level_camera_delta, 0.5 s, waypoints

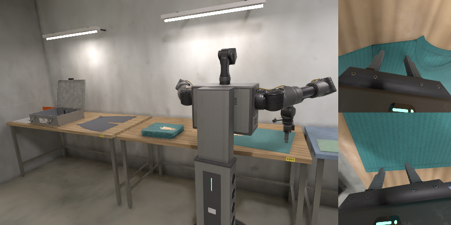R 807 586 1458, 0 100 -1, 43 0 90, 55. L 303 605 1793, 0 100 0, 55 0 83, 55. Base. Camera 646, -1 23 97, 100 6 0

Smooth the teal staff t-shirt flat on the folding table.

R502536499501516500500 L500517501500500500500 B500500500
